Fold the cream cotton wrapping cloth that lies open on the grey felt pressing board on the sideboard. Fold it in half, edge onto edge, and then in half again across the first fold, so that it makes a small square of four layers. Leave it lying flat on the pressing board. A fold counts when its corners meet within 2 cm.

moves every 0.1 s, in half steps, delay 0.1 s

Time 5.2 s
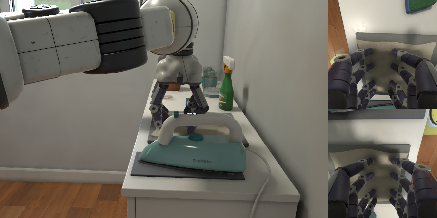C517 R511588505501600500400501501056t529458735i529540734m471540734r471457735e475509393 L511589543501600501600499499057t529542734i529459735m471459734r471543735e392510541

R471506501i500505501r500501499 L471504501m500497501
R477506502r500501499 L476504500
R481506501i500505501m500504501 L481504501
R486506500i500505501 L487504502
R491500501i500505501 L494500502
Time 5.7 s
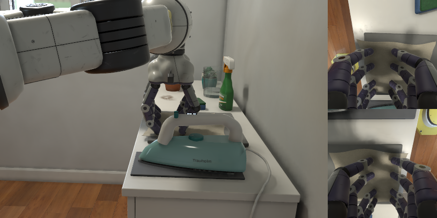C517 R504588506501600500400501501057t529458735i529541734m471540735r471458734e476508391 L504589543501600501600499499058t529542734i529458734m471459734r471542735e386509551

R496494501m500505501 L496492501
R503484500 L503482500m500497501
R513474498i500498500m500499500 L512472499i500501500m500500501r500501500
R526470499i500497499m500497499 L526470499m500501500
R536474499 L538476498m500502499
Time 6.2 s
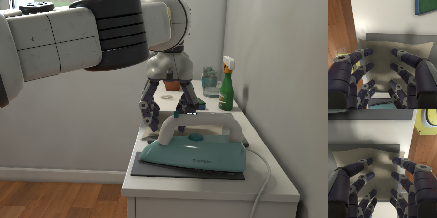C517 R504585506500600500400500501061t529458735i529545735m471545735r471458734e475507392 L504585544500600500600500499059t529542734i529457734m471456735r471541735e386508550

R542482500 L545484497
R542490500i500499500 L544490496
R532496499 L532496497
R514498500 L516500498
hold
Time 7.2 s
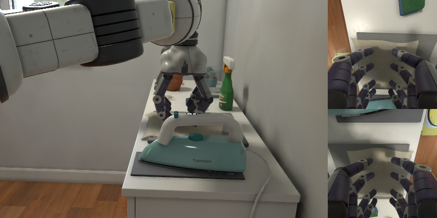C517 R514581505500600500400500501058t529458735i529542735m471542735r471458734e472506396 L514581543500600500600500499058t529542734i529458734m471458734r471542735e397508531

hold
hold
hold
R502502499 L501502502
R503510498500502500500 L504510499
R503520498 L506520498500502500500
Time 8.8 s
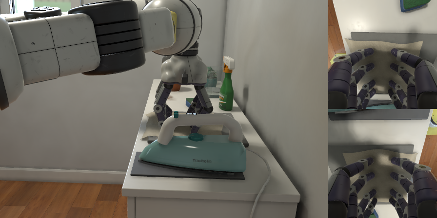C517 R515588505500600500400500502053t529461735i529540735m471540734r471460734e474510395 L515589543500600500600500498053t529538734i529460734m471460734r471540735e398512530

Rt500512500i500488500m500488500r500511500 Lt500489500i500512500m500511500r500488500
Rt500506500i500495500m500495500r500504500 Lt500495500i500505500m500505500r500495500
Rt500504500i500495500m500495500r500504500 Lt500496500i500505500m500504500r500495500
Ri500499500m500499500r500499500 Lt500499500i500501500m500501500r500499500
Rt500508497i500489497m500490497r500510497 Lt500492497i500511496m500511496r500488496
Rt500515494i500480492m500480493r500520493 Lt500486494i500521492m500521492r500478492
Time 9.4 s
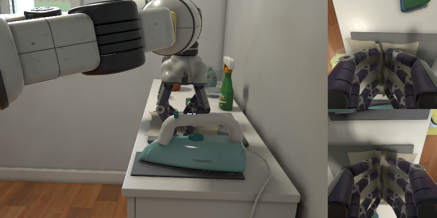C517 R515588505500600500400500502027t529474735i529527735m471528734r471472734e474510395 L515589543500600500600500498027t529525734i529472734m471472734r471528735e398512530

Rt500515494i500479492m500479492r500521493 Lt500484494i500523491m500523491r500476491
Rt500508498i500489497m500489497r500511497 Lt500491498i500513496m500513496r500487496
Rt500501501i500499501m500498500r500502500 Lt500498501i500502501m500503501r500497500
Rt500499502i500502502m500503503r500497502 Lt500501502i500499502m500499502r500501502
Ri500503502m500504502r500497502 Li500498502m500498502r500502502
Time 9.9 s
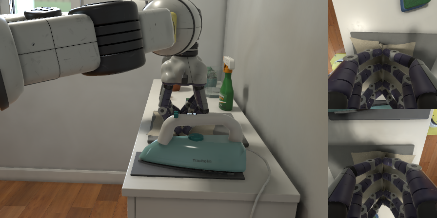C517 R515589505500600500400500502000t529486731i529512730m471512730r471486730e474510395 L515589543500600500600500498000t529513731i529488730m471487730r471512730e398512530

Rt500498502i500504503m500505503r500496503 Lt500502501i500497502m500496502r500503502
Ri500504502m500504502r500496502 Lt500502501i500496502m500496502r500504502
Rm500503502 Lt500502502i500496502m500496502
Ri500502501r500498501 Lt500502502i500496502m500497502r500503502
R500502500t500498501i500502501m500502501 Lm500497501r500503501
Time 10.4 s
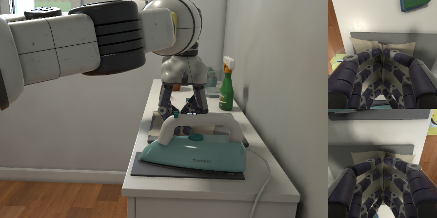C517 R515589505500600500400500502006t529485733i529517733m471517733r471481733e474510395 L515589543500600500600500498006t529515733i529484733m471483733r471516733e398512530

Rr500498501 Lr500502501
Lm500499501
hold
Rm500502501
Rt500503499i500495498m500495498r500505498 Lt500497499i500506498m500506498r500494498
Rt500510496i500485494m500485494r500515494 Lt500489496i500516494m500516494r500484494
Rt500517493i500475489m500475489r500525489 Lt500482492i500526488m500526488r500474488
Rt500517492i500476489m500476489r500524489 Lt500482492i500525489m500524489r500476489
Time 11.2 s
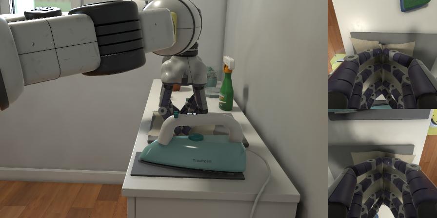C517 R515589505500600500400500502000t529488732i529513732m471512731r471487731e474510395 L515589543500600500600500498000t529512733i529487732m471487732r471512732e398512530

Ri500476489 Lm500524489r500476489
Rr500523490
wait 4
L498502501
hold
hold
hold
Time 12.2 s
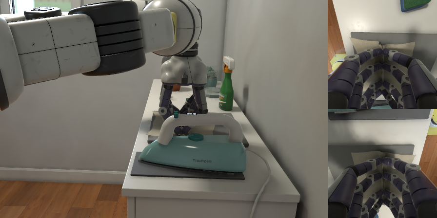C517 R515589505500600500400500502000t530489732i529512732m471512731r471488731e474510395 L515589543500600500600500498000t529512733i529488732m471488732r471512732e398512531

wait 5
R500494500 L500494500
R500486500 L500486500
R500474500 L500474500t500482492
R500466500 L500466500
R500466500 L498466501i500525488r500476488
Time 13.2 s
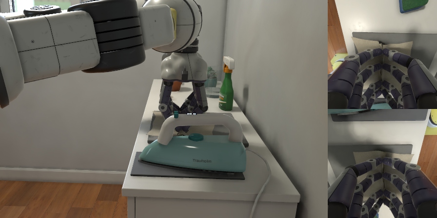C517 R515585505500600500400500502000t530489732i529512732m471512731r471488731e473508395 L515585543500600500600500498000t529512733i529488732m471488732r471512732e398511530

R498472501 L498472501m500525488r500475488
R498484501 L500484500
hold
hold
hold
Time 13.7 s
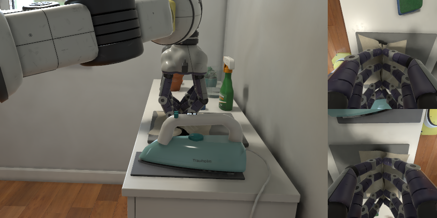C517 R514580505500600500400500502000t530489732i529512732m471512731r471488731e473506395 L515581543500600500600500498000t529512733i529488732m471488732r471512732e398508528

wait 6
Rt500515493i500478489m500479490r500521490
Rt500502497i500493495m500494496r500506496
Rt500484501i500513501m500514502r500487502
Rt500476502i500523503m500523503r500477503
Rt500476503i500525504m500525504r500475504
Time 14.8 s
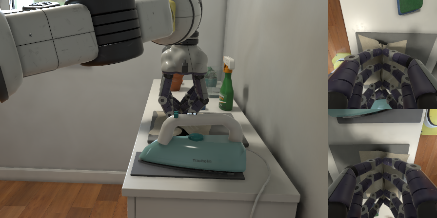C517 R514580505500600500400500502001t530486731i529512730m471513730r471487730e472506395 L515581543500600500600500498000t529512733i529488732m471488732r471512732e398508528

Rt500488501i500515502m500515502r500485502
Rt500497501i500505501m500505501r500495501
hold
hold
R496504501t500501500
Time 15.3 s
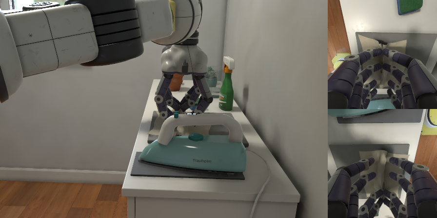C517 R514580505500600500400500502047t530464735i529536735m471536735r471464735e473506395 L515581543500600500600500498000t529512733i529488732m471488732r471512732e398508528

R491508501
R488510501
R490508500
hold
R499502498
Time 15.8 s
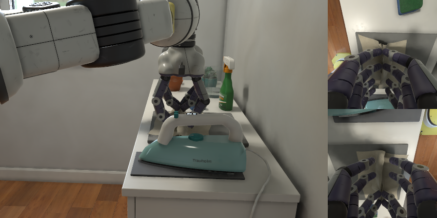C517 R512582505500600500400500502046t530464735i529536735m471536735r471464735e473506394 L515581543500600500600500498000t529512733i529488732m471488732r471512732e398508528

hold
hold
R500510500
R498520501
R498524501
R500522500
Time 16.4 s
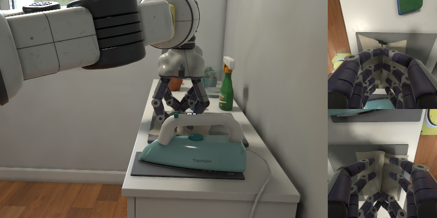C517 R512584505500600500400500502046t530464735i529536735m471536735r471464735e474507394 L515581543500600500600500498000t529512733i529488732m471488732r471512732e398508528

R500516500 L500498500
R500512500
R500510500
R500508500
hold
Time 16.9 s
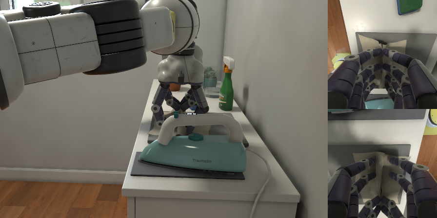C517 R512588505500600500400500502046t530464735i529536735m471536735r471464735e474509394 L515581543500600500600500498000t529512733i529488732m471488732r471512732e398508528

R500506500t500507500i500494500m500494500r500506500
Rt500513500i500488500m500488500r500512500
Ri500487500m500488500r500512500
Rt500506500i500494500m500495500r500505500
hold
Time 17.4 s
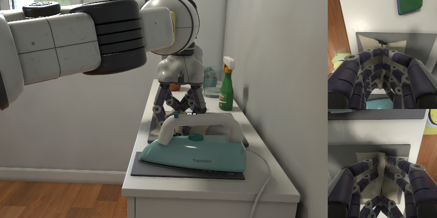C517 R512588505500600500400500502024t530476735i529526735m471526735r471474735e474509394 L515581543500600500600500498000t529512733i529488732m471488732r471512732e398508528

Rt500508497i500490496m500489496r500511496
Rt500514495i500481493m500480493r500519493
Rt500514495i500480493m500480493r500520493
Rt500507498i500490497m500491497r500510497
Rt500502500i500498500m500498500r500502500
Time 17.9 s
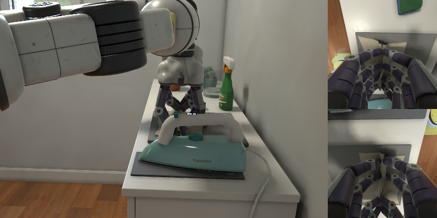C517 R512589505500600500400500502000t530487731i529512730m471513730r471487730e474510394 L515581543500600500600500498000t529512733i529488732m471488732r471512732e398508528

Rt500500501i500501501m500501501r500499501
Rt500499501i500502502m500501502r500498502
Rt500505498i500493498m500493498r500507498
Rt500513494i500482492m500482492r500518492
Rt500517493i500477489m500477489r500523489
Ri500477489
hold
Ri500476489r500523490
hold
hold
Rt500517492m500477489
Rr500523489
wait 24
R500492500499500496500 L500492500499500496500
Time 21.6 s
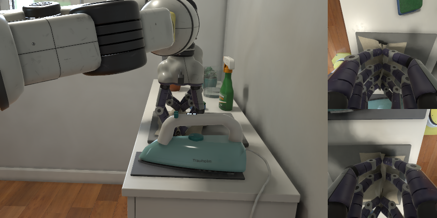C517 R512589505500600500400500502000t530488732i529513732m471512731r471487731e474510394 L515581543500600500600500498000t529512733i529488732m471488732r471512732e398508528

R499480498500500490500 L498480501500500490500
R496460501500500486500 L497462502500500486500
R498446501501500484500 L497450500497500482500
R510436500500498483500 L506438501497500482500
R523434498498498484500 L514436502496500484500
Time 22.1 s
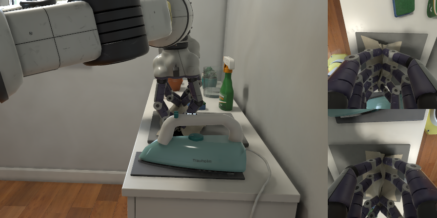C517 R512582505510600500401510502000t530488732i529513732m471512731r471487731e475503391 L515574543509600502600491498000t529512733i529488732m471488732r471512732e390503542

R543440499498500484500 L536440499496500484500
R559456500500500486500 L552454500497500482500
R570470499498500484500 L565468498497500482500
R570478499500500483500 L565478498499498481500
R560480501500498480500 L559480500500498480500
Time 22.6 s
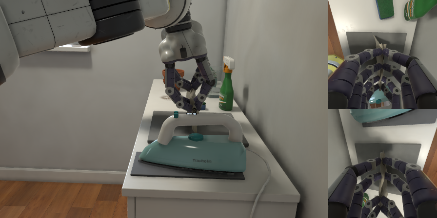C517 R525568505524597499403524501000t530488732i529513732m471512731r471487731e472496393 L526560543523597499597477499000t529512733i529488732m471488732r471512732e390498541

R552482500500498480500 L549484499502498479500
R536490502500500483500 L534490500503500483500
R521494502501500487500 L521496502501500487500
R510498500 L513498501
L504500502
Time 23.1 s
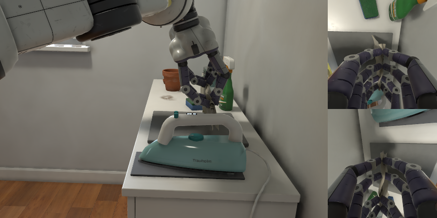C517 R537564505536593499407536500000t530488732i529513732m471512731r471487731e471494394 L537556542536593500593464499000t529512733i529488732m471488732r471512732e391499539

hold
hold
hold
hold
hold
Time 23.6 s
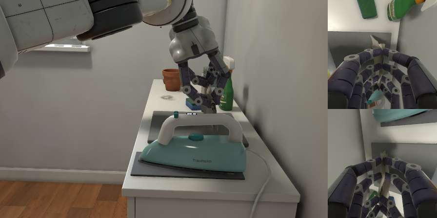C517 R537564505537593500407537500000t530488732i529513732m471512731r471487731e471494393 L538556543537593499593463499000t529512733i529488732m471488732r471512732e390499540

hold
hold
hold
L500500500
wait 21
R497502500 L497502500
R493506500 L493506500
R486512500 L487512502
R481518501499500498500 L481518501
R476528500500500497500 L477526502500500497500
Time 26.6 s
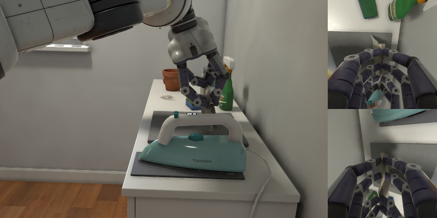C517 R536565505537593500407537500000t530488732i529513732m471512731r471487731e472494392 L536557543537593500593463499000t529512733i529488732m471488732r471512732e389499543

R471532501500500497500e508498487 L471532501499500496500e460504561
R466534500500500497500 L464536501498500497500
R464528501499500496500 L458534500497502495500
R460528499499500496500 L451538501498502494500
R457526501499500496500 L445542502497502492500
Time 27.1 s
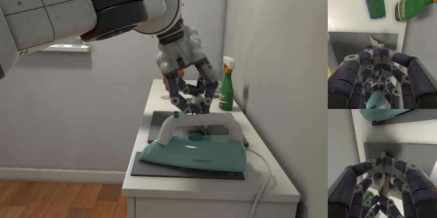C517 R528573505542591500409542501000t530488732i529513732m471512731r471487731e474493389 L528566543541591501591459500000t529512733i529488732m471488732r471512732e378500558

R453526499498500494500 L437546501496502491500
R451524501499500491500 L434546503496502491500
R452524502497500490500 L434546503496502491500
R457522501499500491500 L440540502494502492500
R462522502497500492500 L445538502495502493500
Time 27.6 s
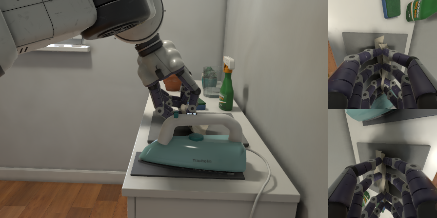C517 R517580505550587501413550501000t530488732i529513732m471512731r471487731e474492388 L513577543550586501586450499000t529512733i529488732m471488732r471512732e359505578

R470518499498500494500 L455534503498502494500
R476518500498502494500 L466526500498500497500
R482516498 L474520501498500497500
R486516500498500497500 L480516502498502497500
R488512501498500497500t500516493m500477490 L483514500498502497500m500524489r500476489
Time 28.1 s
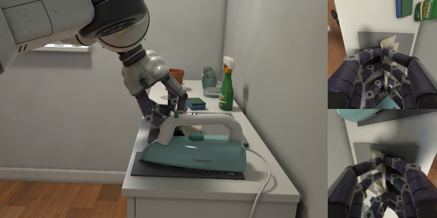C517 R509585505556583500417556501000t530488732i529513732m471512731r471487732e473492390 L502584543556583501583444500000t529511733i529488732m471488732r471512732e346510587

R486504500499500498500t500508496i500486494m500487495r500513494 L484502499t500492495i500515493m500514493r500486493e486496508
R486494500t500492500i500505500m500506501r500495500 L486494500t500508500i500495500m500495500r500506500
R490490500t500481502i500518503m500519503r500482503 L491490501t500520501i500481502m500482502r500519502
Rt500479502i500522503m500522503r500479503 Lt500521502i500477503m500479503r500522503
Ri500517503 Li500482503
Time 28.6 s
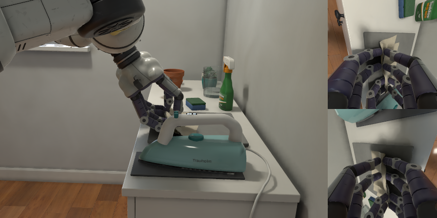C517 R506585505558582500418558500010t530481733i529517732m471517732r471483732e472491391 L498585543558582500582442500009t529519733i529484732m471483732r471516732e341510589

Rt500495501i500507501m500507501r500493501 Lt500504501i500493501m500493501r500507501
Rr500499500 Li500499500
Rt500501500 Lt500499500
L499500498
R490500500 L492498499
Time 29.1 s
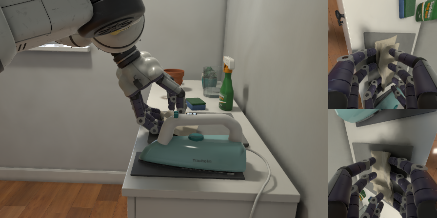C517 R506585505557582500418557500040t530467735i529533735m471533734r471467734e472492391 L498585543557582499582443500040t529533735i529467735m471467734r471533734e342510589

R480498500 L486496500
R468494501 L478494501
R464490501 L474492501
R458488500 L470486502
R457480499 L471482501500498500500t500507500i500493500m500493500r500507500
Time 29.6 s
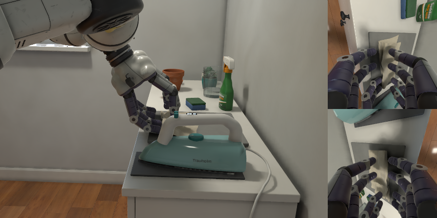C517 R499583505558582500418558500040t530467734i529533735m471533735r471467734e471490392 L493584543558582500582442500040t529533735i529467735m471467734r471533734e338509591

R469464488500500503500 L480478500498494504500t500509500i500491500m500491500r500509500
R481444474500502507500 L490474497495486506500t500508500
R482428454499502513500e512454452 L498466497493476510500
R469424443498500518500 L497460495491470511500
R453430435498500518500 L498454497489466513500
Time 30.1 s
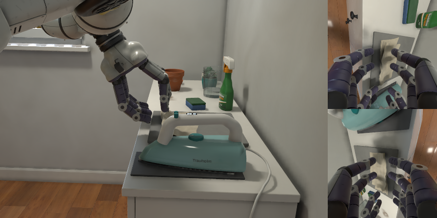C517 R491571499554584501416554501040t530467734i529533735m471533735r471467734e471483386 L489577543555584503583445512057t529542735i529459735m471458735r471542734e336505591

R442446426498502518500 L500454497489462515500e539456469
R435458423498502518500 L502456496489462515500e543452464
R432464423497502520500 L507456495490464514500
R430466422495502521500 L513456493490464514500
R431472424495504521500 L520460490490464514500
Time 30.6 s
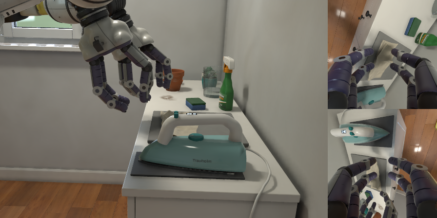C517 R474558479541591502409541501040t530467734i529533735m471533735r471467734e477474368 L489565543543590510579458545058t529542735i529458735m471458735r471542734e345495585

R430474422495504521500 L529466489490462514500
R427474422495502521500e510486446 L535470487490462514500
R428474424495502521500 L537478483491464511500
R427474422495502521500 L540484481491464511500
R430476422495502521500 L540492474491462511500
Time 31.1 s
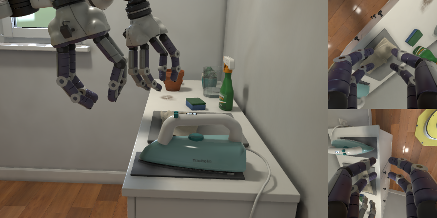C517 R455551459528596501404528502040t530467734i529533735m471533735r471467734e481470352 L496558540528595511563473573058t529542735i529458735m471458735r471542734e360489572

R433476427495500521500 L538498470491462511500
R438478434496500522500 L535504470491464511500
R444482442496502522500 L533508471493464510500
R453484448495502521500 L531510471493464510500
R461486456497500520500 L526510474493464510500
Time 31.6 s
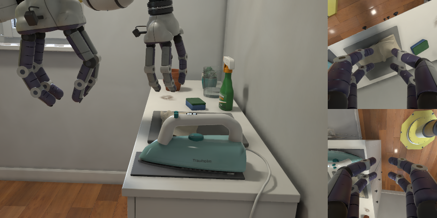C517 R438546441513599502401513502040t530467734i529533735m471533735r471467734e483470338 L505558532513599508536488592058t529542735i529458735m471458735r471542734e378490554

R468488466498500518500 L521506478493464510500
R476492473497500517500 L519506482493466510500
R483496483497502512500 L517508486494472509500
R489498488 L512506489495476506500
R495498496498500504500 L509504491498484504500
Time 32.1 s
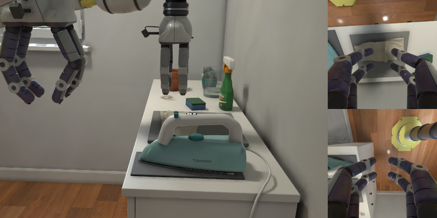C517 R430544434501600501400501502040t530467734i529533735m471533735r471467734e485473330 L509560527502600501507499600058t529542735i529458735m471458735r471542734e390493537

L505500497500490503500
R500500500
hold
hold
hold
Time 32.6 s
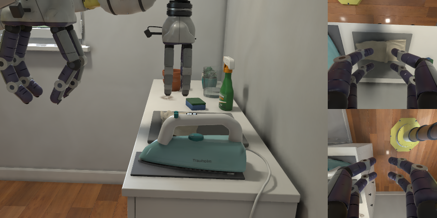C517 R430543433500600500400500502040t530467734i529533735m471533735r471467734e486473330 L510560526500600500501500600058t529542735i529458735m471458735r471542734e394494532

hold
L501502502t500501500i500499500m500499500r500501500
L506504501500500497500t500513500i500487500m500487500r500513500
L513508501499500496500t500525500i500475500m500475500r500525500
L521514502500502493500t500534500i500465500m500465500r500534500
L528522502500502490500t500529500i500470500m500470500r500530500
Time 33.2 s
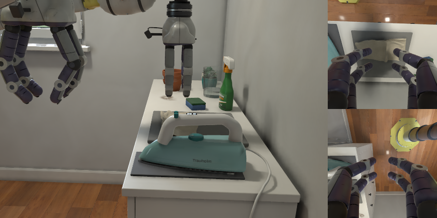C517 R430543433500600500400500502040t530467734i529533735m471533735r471467734e486473330 L511561526501600500501500600081t529554735i529448735m471447735r471553735e394495532

L533526501500502490500
L534526503499502488500
L536524502499502488500
L536524502499502488500
L534526500501502487500
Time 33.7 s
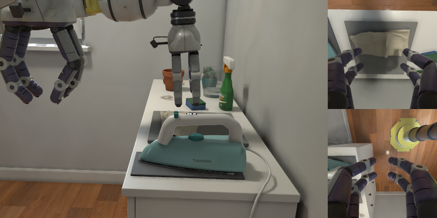C517 R430543433500600500400500502040t530467734i529533735m471533735r471467734e486473330 L520567527509600499503500600139t529583735i529418735m471418735r471582735e395499531

L536528502501502487500
L533530501501502487500
R500500500 L529532499499502488500
L522534499499502488500
L517530500499500488500
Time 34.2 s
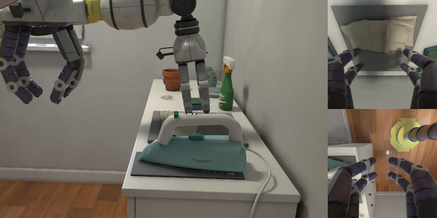C517 R430543433500600500400500502040t530467734i529533735m471533735r471467734e486473330 L528574527518598499505500600139t529583735i529418735m471418735r471582735e396504531

L513522501500500490500
L507516500
L503520500499502496500
L502528499
L500532500
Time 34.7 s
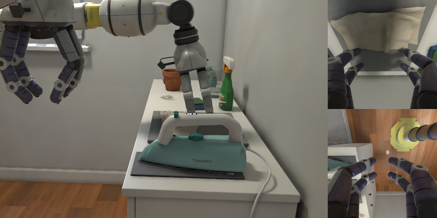C517 R430543433500600500400500502040t530467734i529533735m471533735r471467734e486473330 L532581527524597499505500600139t529583735i529418735m471418735r471582735e394507536

L500526500
L500518500
L498512501
L500508500
L500506500
